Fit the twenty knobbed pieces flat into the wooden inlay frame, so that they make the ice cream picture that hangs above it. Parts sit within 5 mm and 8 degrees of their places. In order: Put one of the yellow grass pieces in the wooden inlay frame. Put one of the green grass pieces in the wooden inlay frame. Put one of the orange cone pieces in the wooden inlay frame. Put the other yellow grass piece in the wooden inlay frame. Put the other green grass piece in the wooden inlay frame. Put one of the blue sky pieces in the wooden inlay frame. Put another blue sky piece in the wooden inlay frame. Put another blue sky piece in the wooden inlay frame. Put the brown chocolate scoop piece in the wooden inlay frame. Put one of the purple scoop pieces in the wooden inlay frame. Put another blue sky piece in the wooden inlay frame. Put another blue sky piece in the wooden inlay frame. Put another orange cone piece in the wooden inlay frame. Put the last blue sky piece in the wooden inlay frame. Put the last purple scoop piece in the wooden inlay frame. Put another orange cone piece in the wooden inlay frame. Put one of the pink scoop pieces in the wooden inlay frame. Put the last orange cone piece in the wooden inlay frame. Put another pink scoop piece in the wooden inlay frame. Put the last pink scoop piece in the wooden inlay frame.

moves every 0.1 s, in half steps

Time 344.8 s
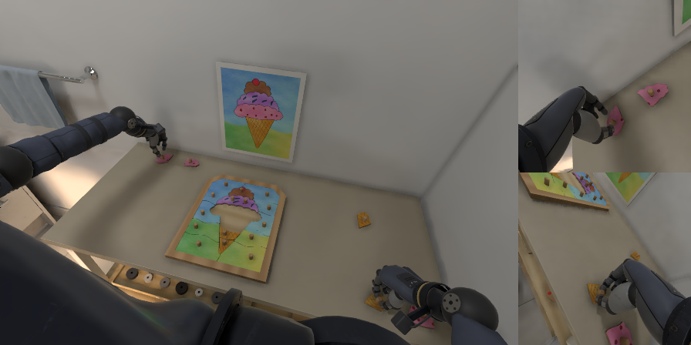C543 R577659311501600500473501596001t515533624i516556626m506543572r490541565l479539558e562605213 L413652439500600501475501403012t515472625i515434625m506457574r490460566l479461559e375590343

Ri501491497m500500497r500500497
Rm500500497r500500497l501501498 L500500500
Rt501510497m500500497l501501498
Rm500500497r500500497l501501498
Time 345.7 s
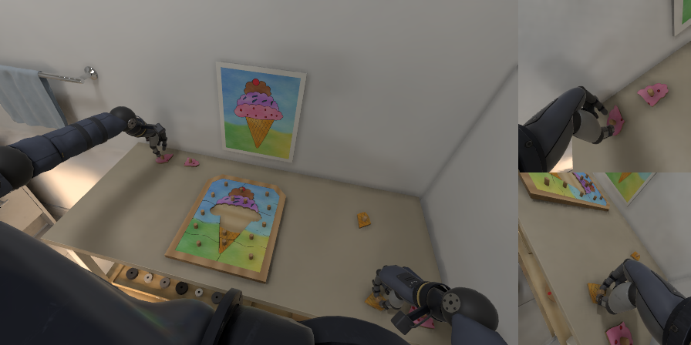C543 R577659311501600500473501596001t515534624i516556626m506544565r490541558l479540552e562605213 L413652439500600501475501403012t515472625i515434625m506457574r490460566l479461559e375590343

hold
R498486499m500501499r500501499l500501499
R497470501
R493454503500502500500
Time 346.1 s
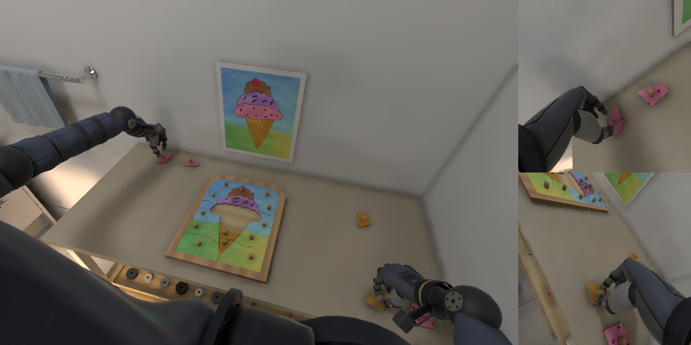C543 R577655311501600500473500596001t515534624i516556626m506545563r490542557l478542551e563604213 L413652439500600501475501403012t515472625i515434625m506457574r490460566l479461559e375590343

R486446507500504500500
R461460522500512500500
R434480538500520500500e479532520
R421492546500524500500e467548531
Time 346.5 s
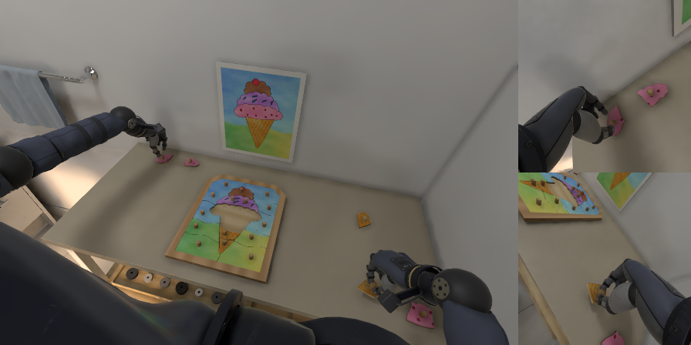C543 R568647315501600500482500598001t515534624i516556626m506545563r490542556l478542551e562606215 L413652439500600501475501403012t515472625i515434625m506457574r490460566l479461559e375590343

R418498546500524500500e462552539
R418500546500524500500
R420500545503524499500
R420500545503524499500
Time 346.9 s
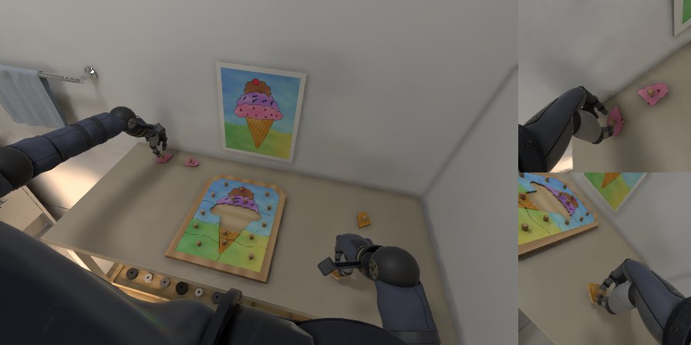C543 R551647326501600500501500600001t515534624i516556626m506545563r490542556l478542551e552618224 L413652439500600501475501403012t515472625i515434625m506457574r490460566l479461559e375590343

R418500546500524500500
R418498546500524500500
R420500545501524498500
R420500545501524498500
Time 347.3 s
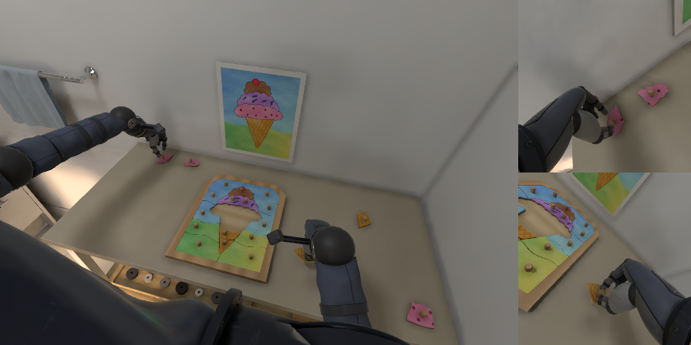C543 R535647335501600500517500599001t515534624i516556626m506545563r490542556l478542551e537628238 L413652439500600501475501403012t515472625i515434625m506457574r490460566l479461559e375590343

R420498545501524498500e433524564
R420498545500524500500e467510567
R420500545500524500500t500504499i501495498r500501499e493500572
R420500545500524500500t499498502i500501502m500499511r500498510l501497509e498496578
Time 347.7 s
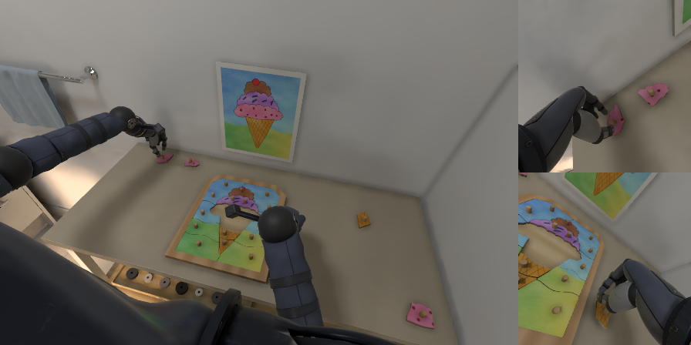C543 R514647346502600500537499593000t516539623i517551624m506545563r490543556l478542551e528631253 L412652439500600501475501403012t515472625i515434625m506457574r490460566l479461559e375590343

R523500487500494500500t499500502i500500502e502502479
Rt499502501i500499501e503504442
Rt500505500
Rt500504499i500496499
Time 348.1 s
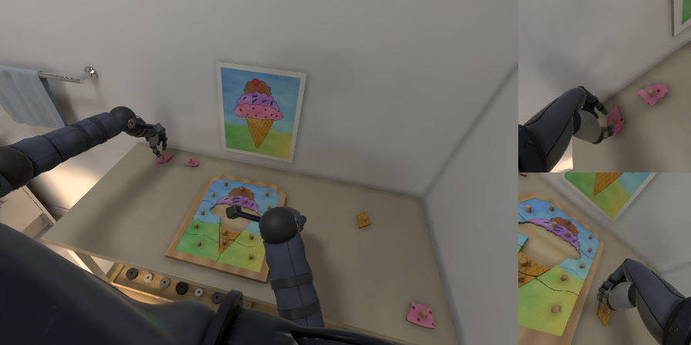C543 R517647344502600501535499594000t515539625i517551626m506544574r490540566l479539560e528631250 L413652439500600501475501403012t515472625i515434625m506457574r490460566l479461559e375590343

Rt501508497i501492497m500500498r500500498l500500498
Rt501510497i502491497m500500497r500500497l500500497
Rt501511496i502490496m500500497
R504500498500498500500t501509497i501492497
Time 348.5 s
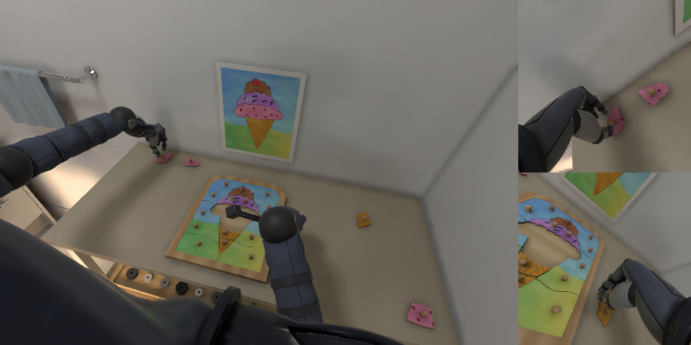C543 R517647345502600500535499594000t515541624i517551625m506544571r490540564l479539557e528631250 L412652439500600500475500403012t515472625i515434625m506457574r490460566l479461559e375590343

R505502496500494500500t500501498i499500499m500500501r500500501l500500501
R508504496500488500500t501491500i498514502m500500503r500500502l500500502
R513504492499482502500t500488500i498516501
R518506488499476502500i498512500m500500502r500500502l500500502
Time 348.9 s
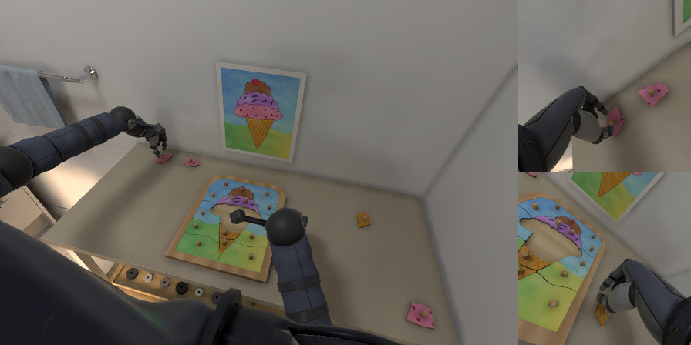C543 R519647344502600500527500596003t515534624i515561627m506544573r490540565l479539559e533630248 L412652439500600500475500403012t515472625i515434625m506457574r490460566l479461559e375590343

R519510486500472500500i500505499
R520510484500470500500i500501499
R522508486501468503500
R521508487501468503500
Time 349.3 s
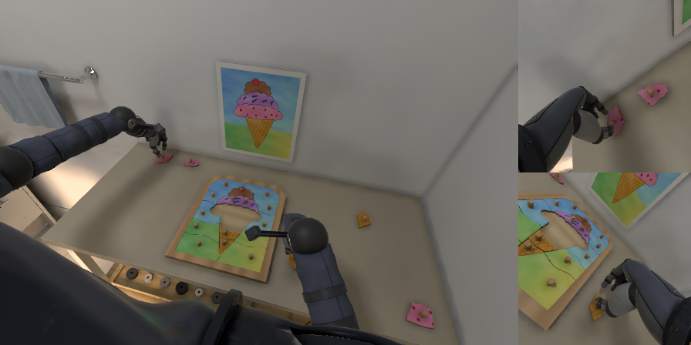C543 R523649340501600500504500600011t515528624i515565625m506544574r490540566l479539560e544626243 L413652439500600501475501403012t515472625i515434625m506457574r490460566l479461559e375590343

R522510486499470502500
R521510487499470502500
R518508488500474500500
R514506490500478500500
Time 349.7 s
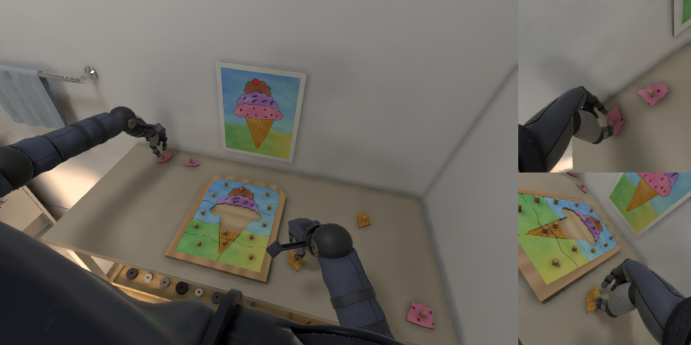C543 R528651338501600500482500598011t515528624i515565625m506544574r490540566l479539560e554620239 L413652439500600501475501403012t515472625i515434625m506457574r490460566l479461559e375590343

R509506494499484502500
R507502497500490500500
hold
hold
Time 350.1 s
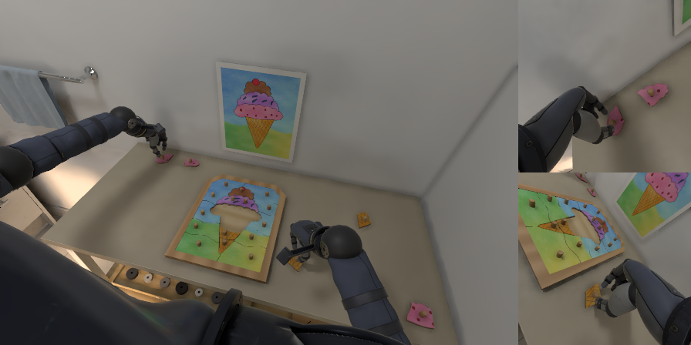C543 R529652337501600500473500596011t515528624i515565625m506544574r490540566l479539560e558618238 L413652439500600501475501403012t515472625i515434625m506457574r490460566l479461559e375590343

R500500500
hold
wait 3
R500512500
R500524500
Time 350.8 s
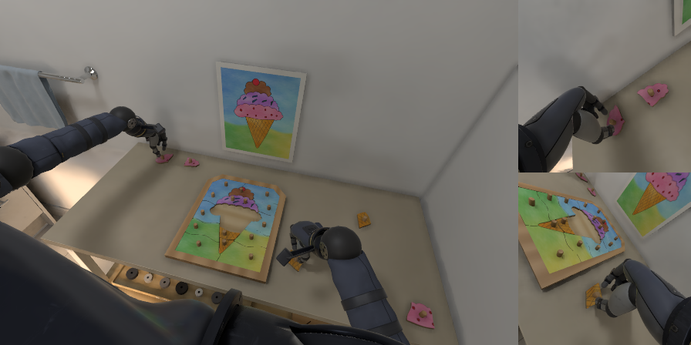C543 R529654337501600500473500596011t515528624i515565625m506544574r490540566l479539560e557618238 L413652439500600501475501403012t515472625i515434625m506457574r490460566l479461559e375590343

R501526498
R501524498
R500518500
R500512500
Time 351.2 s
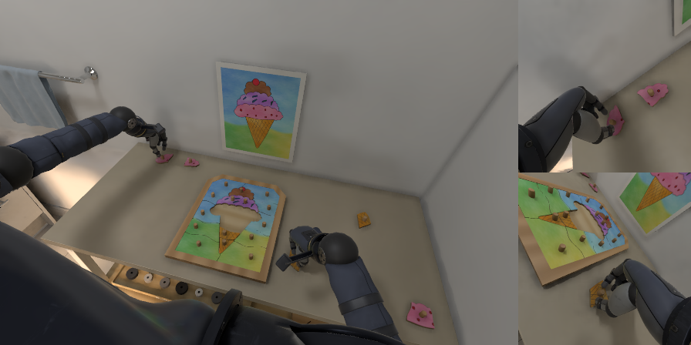C543 R529659337501600500473500596011t515528624i515565625m506544574r490540566l479539560e556619237 L413652439500600501475501403012t515472625i515434625m506457574r490460566l479461559e375590343

hold
hold
Ri500501500
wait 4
Rt500504500i500497500
R500502500
Rt500504500i500496500
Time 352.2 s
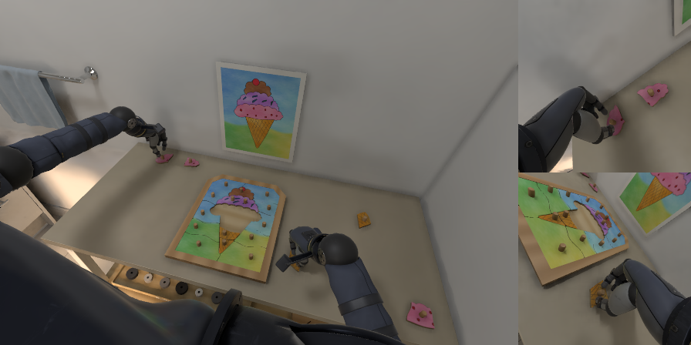C543 R529659337501600500473500596008t515531624i515564625m506544574r490540566l479539560e556619237 L413652439500600501475501403012t515472625i515434625m506457574r490460566l479461559e375590343

Rt500504500i500496500
Rt500504500i500496500
Rt500499500i500495500
Ri500495500
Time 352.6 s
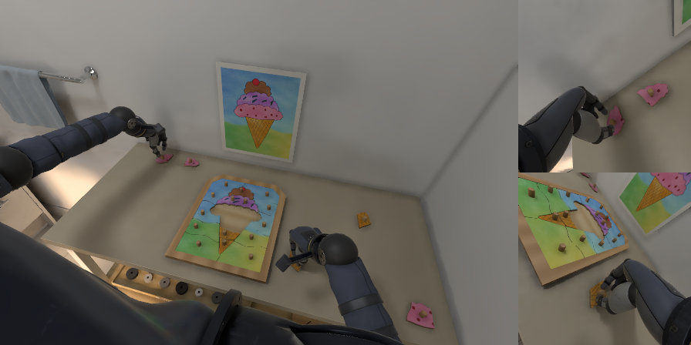C543 R529659337501600500473500596004t515533625i515560626m506544574r490540566l479539560e556619237 L413652439500600501475501403012t515472625i515434625m506457574r490460566l479461559e375590343

Ri500495500
Ri501494500
Ri501494500
Rt501502500
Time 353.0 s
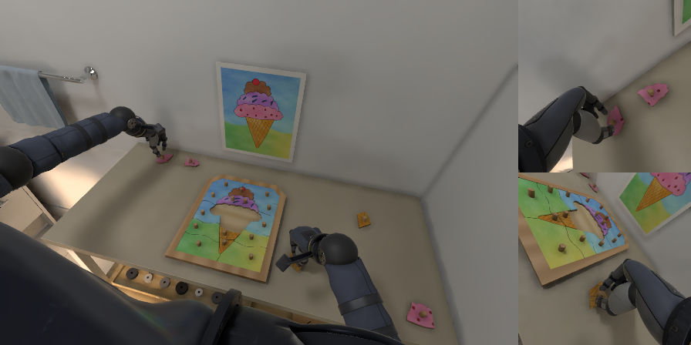C543 R529659337501600500473500596004t515530624i516555626m506544574r490540566l479539560e556619237 L413652439500600501475501403012t515472625i515434625m506457574r490460566l479461559e375590343

Rt501507499i501495498m500500499r500500499l500500499
Rt501511497i501492496m500500497r500500497l500500497
Rl501500497
Rt501512497i502491497m500500497r500500497
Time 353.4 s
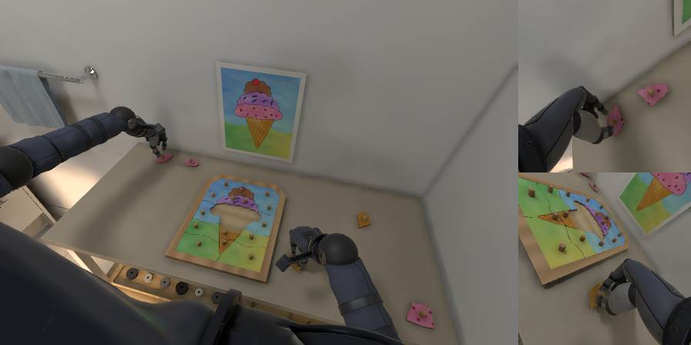C543 R529659337501600500473500596002t515532624i516554625m506544572r490540564l479539557e556619237 L413652439500600501475501403012t515472625i515434625m506457574r490460566l479461559e375590343

Rm500500497r500500497l501501497
Rm500500497r500500497
R500500500
R500496500m500500497r500500497l500500498
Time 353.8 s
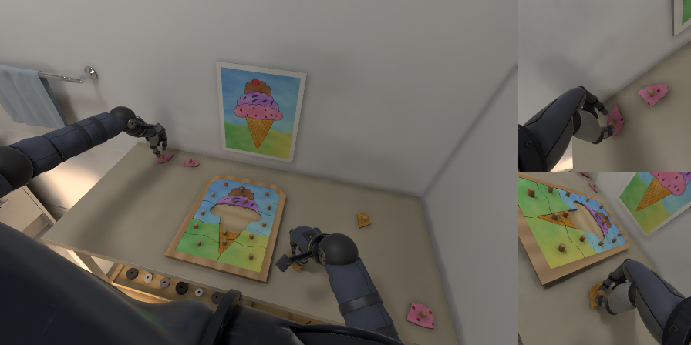C543 R529659337501600500473500596002t515532624i517554626m506544568r490540561l480540555e556619237 L413652439500600501475501403012t515472625i515434625m506457574r490460566l479461559e375590343

R500492500
R500486500
R500486500i501490496m500500497r500501498l500501498
hold
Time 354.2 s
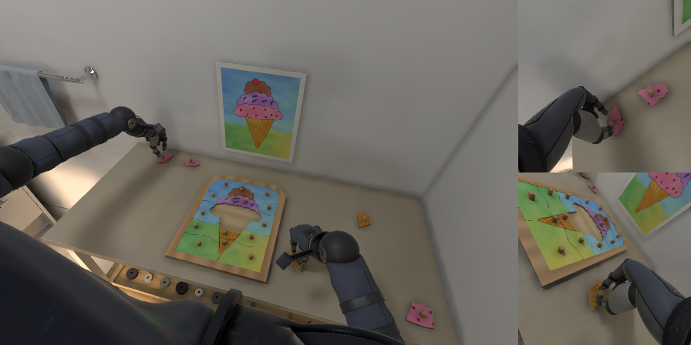C543 R529656337501600500473500596002t515533624i517554626m506544566r490540558l479540553e557618237 L413652439500600501475501403012t515472625i515434625m506457574r490460566l479461559e375590343

hold
Rm500501498r499501499l500501499
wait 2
Rt502510498r500501499
hold
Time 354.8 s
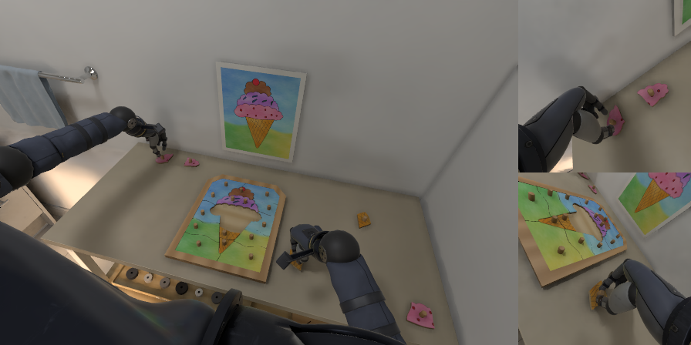C543 R529656337501600500473500596002t515533625i517554626m506545562r490542557l479542551e557618238 L413652439500600501475501403012t515472625i515434625m506457574r490460566l479461559e375590343

hold
hold
hold
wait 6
Rt503510497i501490497
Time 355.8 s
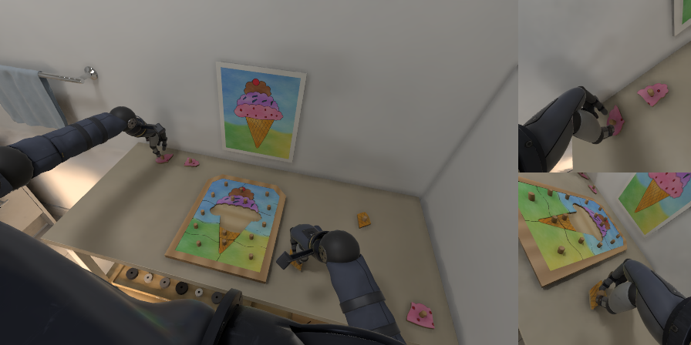C543 R529656337501600500473500596002t515533625i517554626m506545562r490542556l479542551e557618238 L413652439500600501475501403012t515472625i515434625m506457574r490460566l479461559e375590343

hold
hold
hold
hold
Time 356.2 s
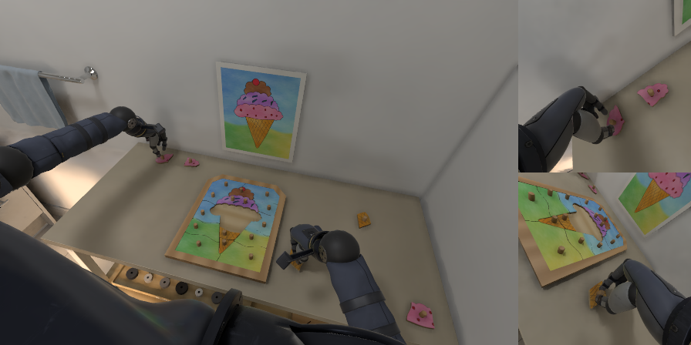C543 R529656337501600500473500596002t516533625i517555626m506545562r490542556l479542551e557618238 L413652439500600501475501403012t515472625i515434625m506457574r490460566l479461559e375590343

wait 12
Rt500510497
hold
hold
hold
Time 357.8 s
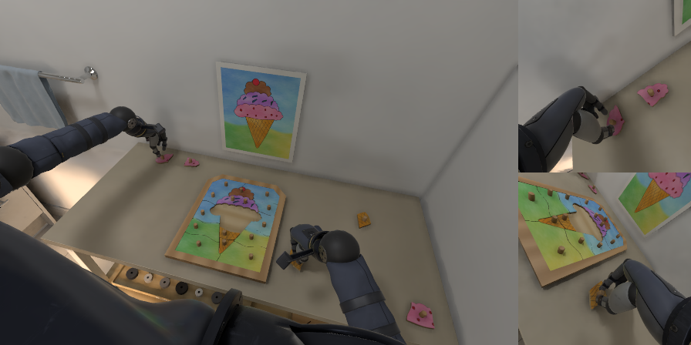C543 R529656337501600500473500596002t515533625i517555626m506545562r490542556l479542551e557618238 L413652439500600501475501403012t515472625i515434625m506457574r490460566l479461559e375590343

hold
hold
Rt502508498i501491497m500500501
Rr500500501l500500501
Ri501492497m500500502
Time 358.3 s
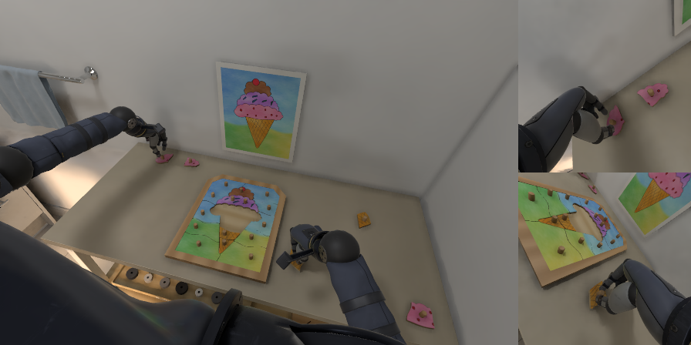C543 R529656337501600500473500596002t516533625i516555626m506545563r490542557l478542551e557618238 L413652439500600501475501403012t515472625i515434625m506457574r490460566l479461559e375590343

Rt501508498
Rm500499502r500500501l500499501
Rt501507498
hold
Rl501500501
hold
R500498500i501493498r500500501
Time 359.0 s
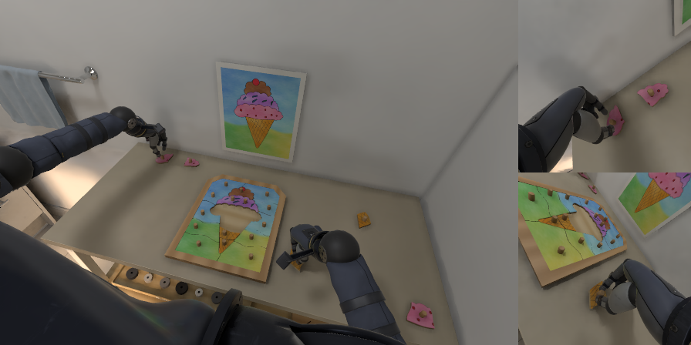C543 R529656337501600500473500596002t515532625i516555626m507544565r490542558l479541553e557618238 L413652439500600501475501403012t515472625i515434625m506457574r490460566l479461559e375590343

R500486500
R499472502
R491460506
R478456512499496502500
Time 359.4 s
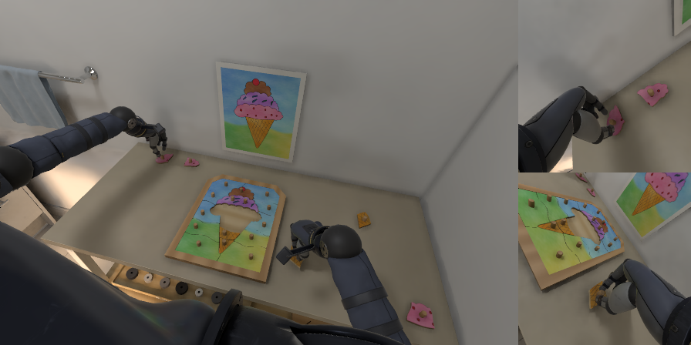C543 R529651337501600500473500596002t515532625i516555626m507544565r490542559l479541553e558618239 L413652439500600501475501403012t515472625i515434625m506457574r490460566l479461559e375590343

R453470527499492502500
R434490540502490501500
R427500545502488501500
R424500545501488503500
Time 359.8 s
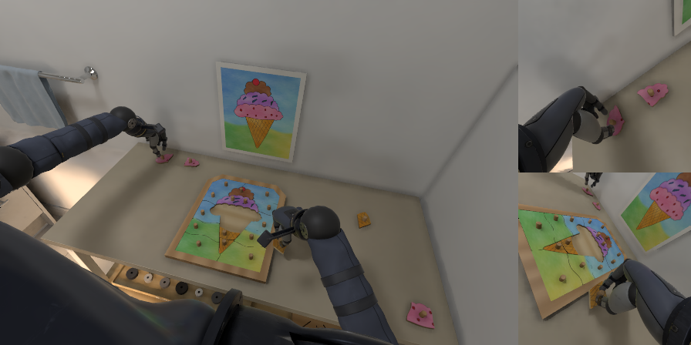C543 R516647345500600500466500594002t515532625i516555626m507544565r490542559l479541553e553621251 L413652439500600501475501403012t515472625i515434625m506457574r490460566l479461559e375590343

R424498545501488503500
R425498544502488501500
R427498545502488501500
R425500544502488501500
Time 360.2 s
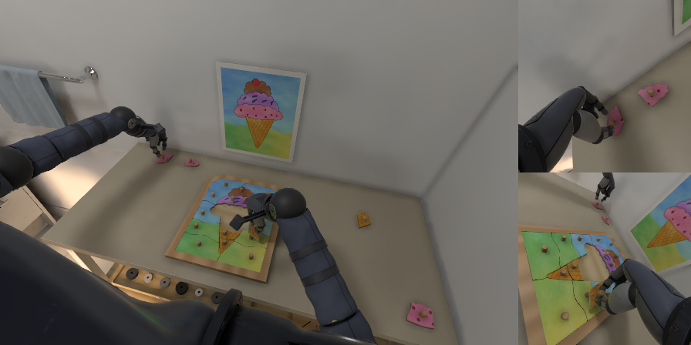C543 R499647355498600500458499591002t515532625i516555626m507544565r490542559l479541553e544624265 L413652439500600501475501403012t515472625i515434625m506457574r490460566l479461559e375590343

R425500544502488501500
R426502542502488501500
R435510536502490501500t500507498m500500501
R451518527502492501500e487490534
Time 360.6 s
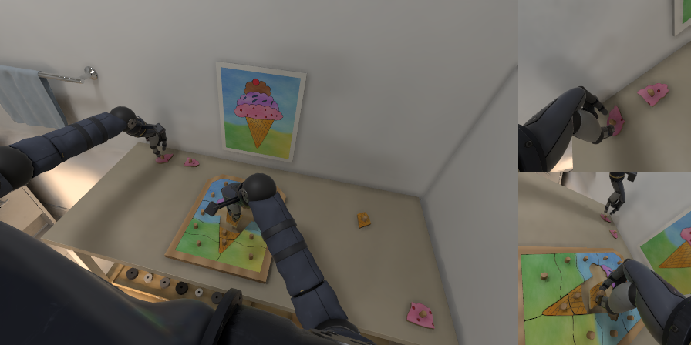C543 R483648364498600501450498587002t515532625i516555626m507544565r490542559l479541553e534624277 L413652439500600501475501403012t515472625i515434625m506457574r490460566l479461559e375590343

R476524515e505490518
R497526505
R503518499
hold
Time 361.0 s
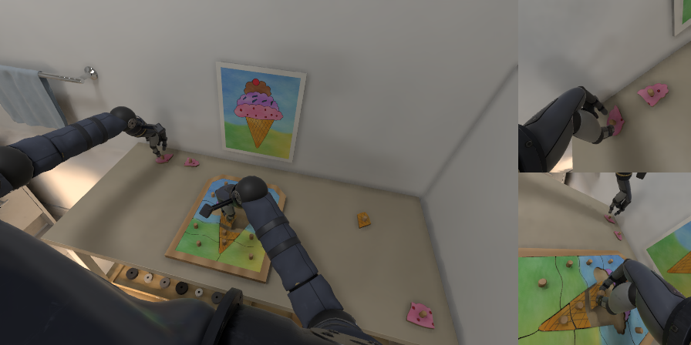C543 R480653366498600501448498586002t515532625i516555626m507544566r490542559l479541553e534623279 L413652439500600501475501403012t515472625i515434625m506457574r490460566l479461559e375590343

hold
hold
hold
hold
hold
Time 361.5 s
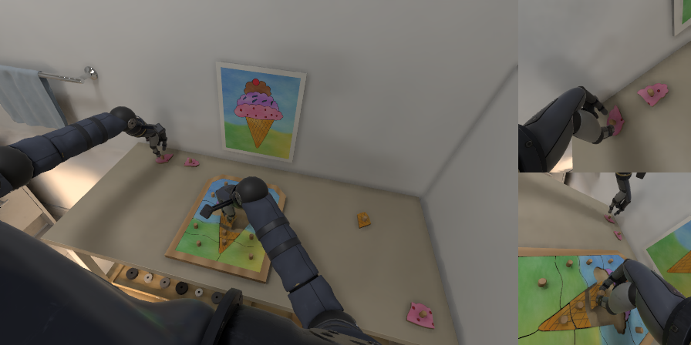C543 R480653366498600501448498586002t515532625i516555626m507544566r490542559l479541553e534623279 L413652439500600501475501403012t515472625i515434625m506457574r490460566l479461559e375590343

R499500497
R498502496500502500500
R498504496500504500500
R497504498
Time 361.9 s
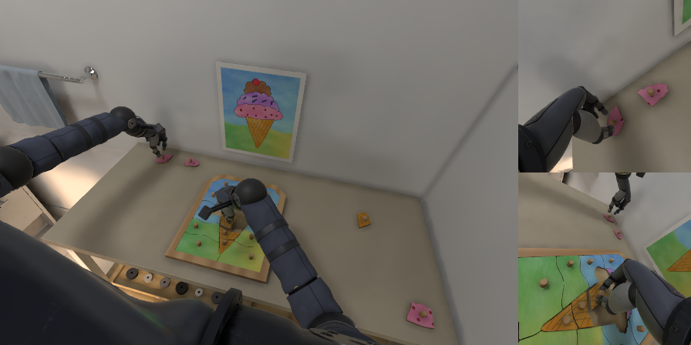C543 R480654366498600501450498587002t515532625i516555626m507544566r490542559l479541553e534623278 L413652439500600501475501403012t515472625i515434625m506457574r490460566l479461559e375590343

R498506499
R500510500
R501510498
R501510498
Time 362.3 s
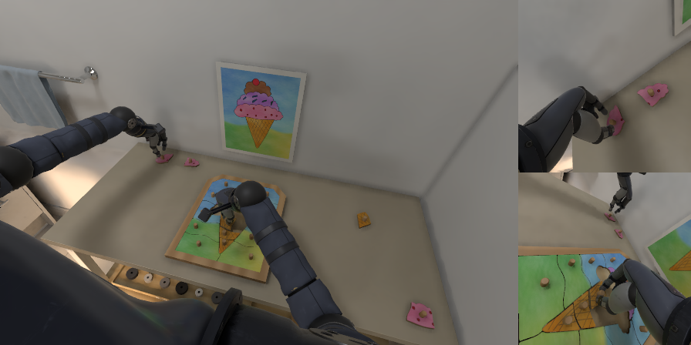C543 R480656366498600501450498587002t515532625i516555626m507544566r490542559l479541553e534624278 L413652439500600501475501403012t515472625i515434625m506457574r490460566l479461559e375590343

hold
R498502499
hold
R500500500
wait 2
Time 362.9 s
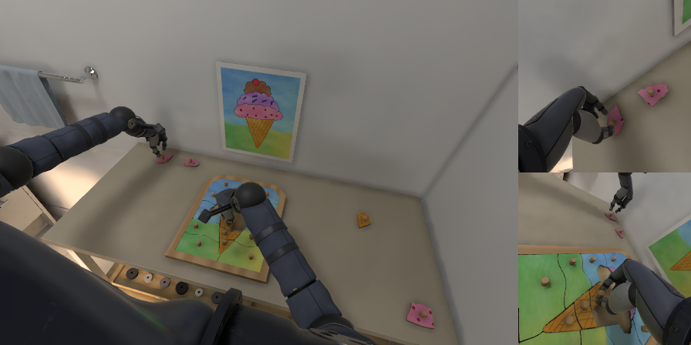C543 R480656366498600501450498587002t515532625i516555626m507544566r490542559l479541553e534624277 L413652439500600501475501403012t515472625i515434625m506457574r490460566l479461559e375590343

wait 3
R500500500500502500500
R499502502
hold
hold
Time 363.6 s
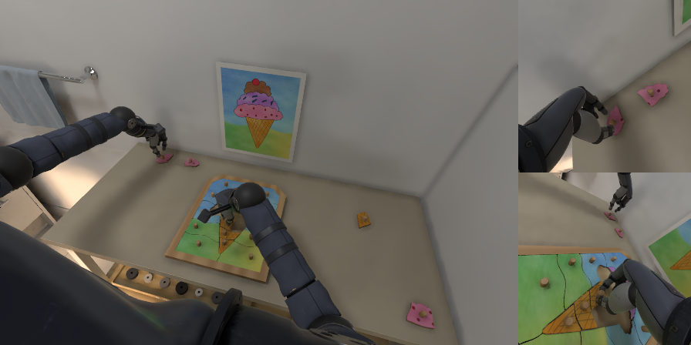C543 R480657366498600501451498587002t515532625i516555626m507544566r490542559l479541553e533624277 L413652439500600501475501403012t515472625i515434625m506457574r490460566l479461559e375590343

hold
hold
hold
hold
hold
hold
hold
hold
R498500499
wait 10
Rt500503499i501496499
Rt501500500i500499500
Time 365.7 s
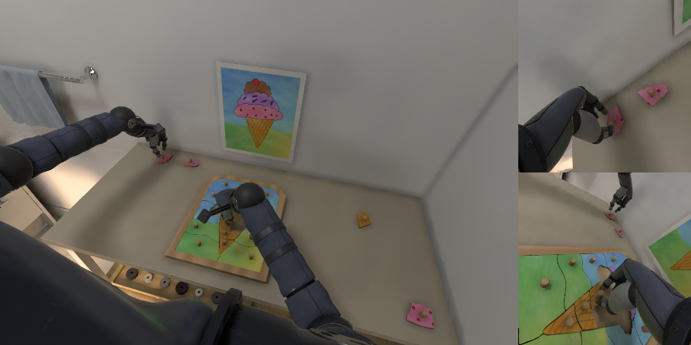C543 R479657366498600501451498587003t515532625i516555626m507544566r490542559l479541553e533624277 L413652439500600501475501403012t515472625i515434625m506457574r490460566l479461559e375590343

Rt500499500i500502500
Rt500497500i499503500
Rt500496500i500504500
Rt500493500i499510500m500500502r500499502l500500502
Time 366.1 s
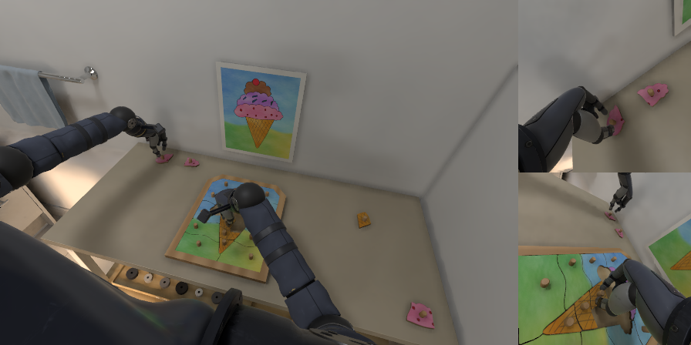C543 R479657366498600501451498587008t515529625i516558626m507544566r490542559l479541553e533624277 L413652439500600501475501403012t515472625i515434625m506457574r490460566l479461559e375590343

Ri499509499m500501503r500498503l500500503
Ri499506499m500501504r500498504
Rr500498503
Rm500500502r500500502l500500502
Rt500501500m500500502r500500502
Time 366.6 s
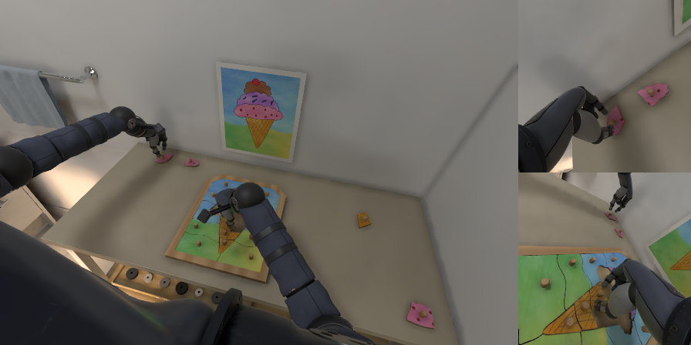C543 R479657366498600501451498587016t515524625i515566625m507545571r490540564l479541557e533624277 L413652439500600501475501403012t515472625i515434625m506457574r490460566l479461559e375590343

Rr500500502
Rr500500502l500499501
Rm500500501l500498502
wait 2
R500488500m499499501
R501472498
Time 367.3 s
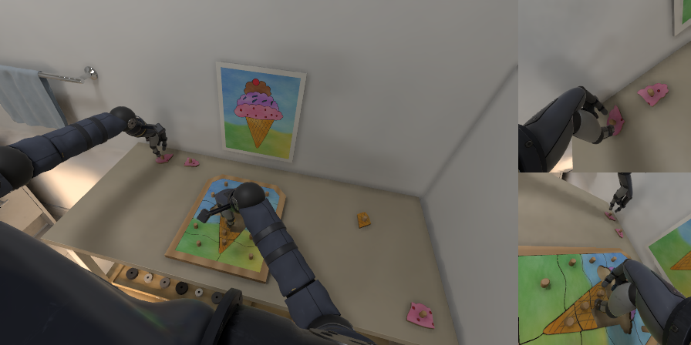C543 R479656366498600501451498587015t515525625i515566625m507545573r490540566l478539560e533624278 L413652439500600501475501403012t515472625i515434625m506457574r490460566l479461559e375590343

R507454500500502500500t500501500
R519448501500506500500t500503500m500500501
R548462503500516500500
R577482503500526500500m500500501
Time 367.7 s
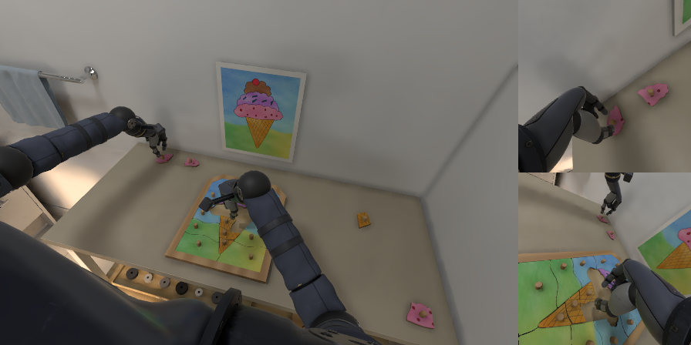C543 R485646366498600502456497590013t515527625i515566625m506544574r490540566l478539560e536623279 L412652439500600501475501403012t515472625i515434625m506457574r490460566l479461559e375590343

R590496502498530499500
R592500503498530499500
R590500505500530500500
R589500507500532500500
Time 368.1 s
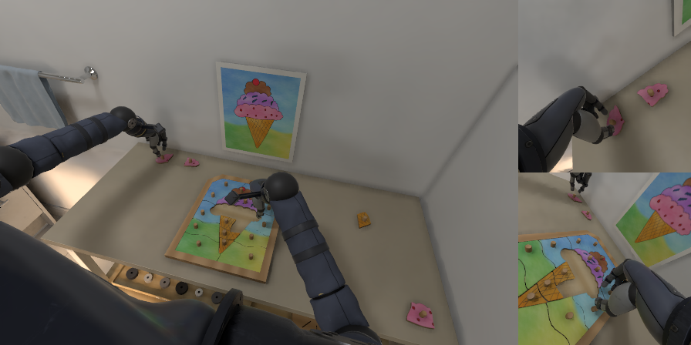C543 R505646367498600502478498598012t515528625i515566625m506544574r490540566l478539560e542622273 L413652439500600501475501403012t515472625i515434625m506457574r490460566l479461559e375590343

R588500506498532499500
R589502504498530499500
R588502506500530500500
R588500506500532500500
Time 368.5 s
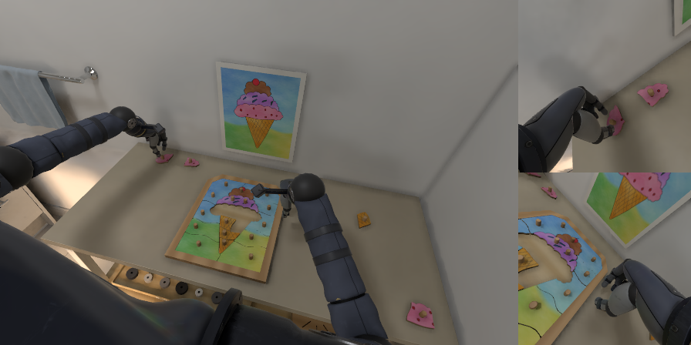C543 R525646368498600502502499600012t515528625i515566625m506544574r490540566l478539560e547621269 L413652439500600501475501403012t515472625i515434625m506457574r490460566l479461559e375590343

R589498504498532499500
R589500504499530497500
R589500504499530497500
R589500504498532499500
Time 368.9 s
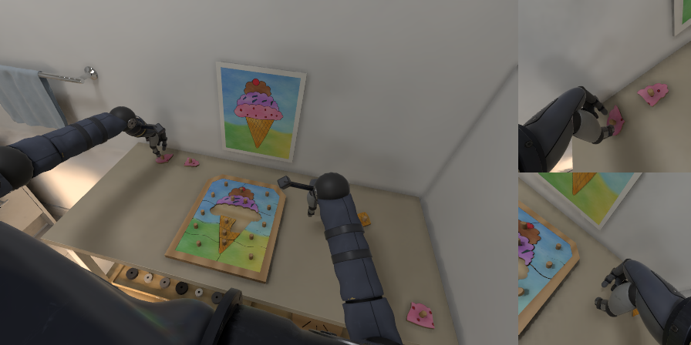C543 R544646369499600501526499597012t515528625i515566625m506544574r490540566l478539560e550620268 L413652439500600501475501403012t515472625i515434625m506457574r490460566l479461559e375590343

R590498505500532500500
R590500505501532498500
R588500506499530497500
R586500505498530499500
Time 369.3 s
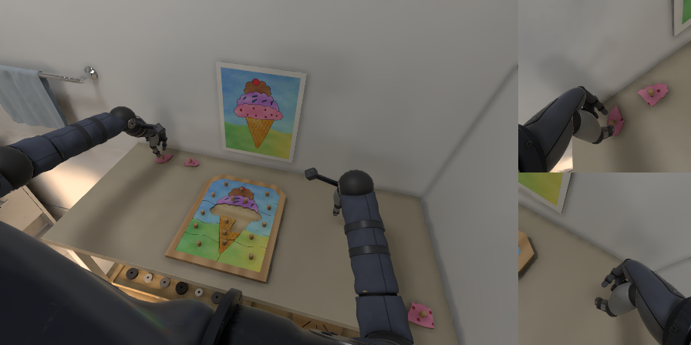C543 R564646370500600501548499588012t515528625i515566625m506544574r490540566l478539560e553618270 L413652439500600501475501403012t515472625i515434625m506457574r490460566l479461559e375590343

R587500503498532499500
R586502505498530499500
R574510504501526498500
R559520501501520498500
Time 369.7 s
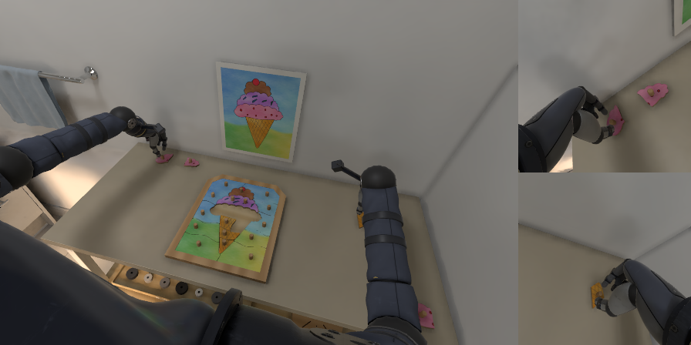C543 R583647371500600500567500575012t515528625i515566625m506544574r490540566l478539560e555615274 L413652439500600501475501403012t515472625i515434625m506457574r490460566l479461559e375590343

R531526501499512497500
R509526501
R500518500500500500500
hold
